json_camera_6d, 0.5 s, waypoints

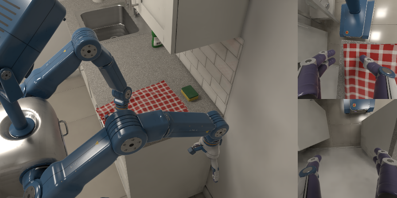R 219 246 1092, 2 69 72, -38 -66 65, 126, tips 0 -75 146, 12 74 147, -12 74 147. L -136 180 1392, -6 90 43, -40 -41 82, 60, tips 0 39 146, 12 -38 147, -12 -38 148. Camera 2095, -2 -69 -72
{"right": {"position": [0.219, 0.246, 1.092], "rotation": [-0.926, 0.281, -0.251, -0.376, -0.664, 0.646], "gripper": 0.126, "thumb": [0.000, -0.075, 0.146], "index": [0.012, 0.074, 0.147], "middle": [-0.012, 0.074, 0.147]}, "left": {"position": [-0.136, 0.180, 1.392], "rotation": [-0.913, 0.127, -0.387, -0.403, -0.412, 0.817], "gripper": 0.060, "thumb": [0.000, 0.039, 0.146], "index": [0.012, -0.038, 0.147], "middle": [-0.012, -0.038, 0.148]}}

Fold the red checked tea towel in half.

{"right": {"position": [0.218, 0.246, 1.092], "rotation": [-0.926, 0.281, -0.251, -0.377, -0.663, 0.647], "gripper": 0.126, "thumb": [0.000, -0.075, 0.146], "index": [0.012, 0.074, 0.147], "middle": [-0.012, 0.074, 0.147]}, "left": {"position": [-0.172, 0.128, 1.439], "rotation": [-0.896, 0.257, -0.361, -0.443, -0.544, 0.712], "gripper": 0.096, "thumb": [0.000, 0.057, 0.146], "index": [0.012, -0.057, 0.147], "middle": [-0.012, -0.056, 0.147]}}
